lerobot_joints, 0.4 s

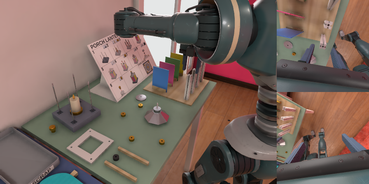R joints 91 52 -61 120 -74 115 -108, 357 -215 383, 0 0 -100, 0 -100 0, 110. L joints 80 43 -93 122 -102 86 39, 357 133 166, 0 0 -100, -66 -75 0, 50. Torso joints 458. Base. Camera -458 493 614, 82 -12 -55, -15 -99 0
{"right_j1.pos": 90.6, "right_j2.pos": 52.2, "right_j3.pos": -60.6, "right_j4.pos": 119.9, "right_j5.pos": -73.7, "right_j6.pos": 115.4, "right_j7.pos": -108.5, "right_grip.pos": 100, "left_j1.pos": 79.5, "left_j2.pos": 42.6, "left_j3.pos": -92.8, "left_j4.pos": 122.1, "left_j5.pos": -101.6, "left_j6.pos": 85.9, "left_j7.pos": 38.5, "left_grip.pos": 45, "t1.pos": 458.3, "forward.pos": 0.0, "left.pos": 0.0, "turn_left.pos": 0.0}

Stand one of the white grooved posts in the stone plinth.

{"right_j1.pos": 90.6, "right_j2.pos": 52.2, "right_j3.pos": -60.6, "right_j4.pos": 119.9, "right_j5.pos": -73.6, "right_j6.pos": 115.4, "right_j7.pos": -108.5, "right_grip.pos": 100, "left_j1.pos": 78.8, "left_j2.pos": 42.6, "left_j3.pos": -93.2, "left_j4.pos": 121.8, "left_j5.pos": -102.6, "left_j6.pos": 85.3, "left_j7.pos": 38.4, "left_grip.pos": 45, "t1.pos": 458.3, "forward.pos": 0.0, "left.pos": 0.0, "turn_left.pos": 0.0}
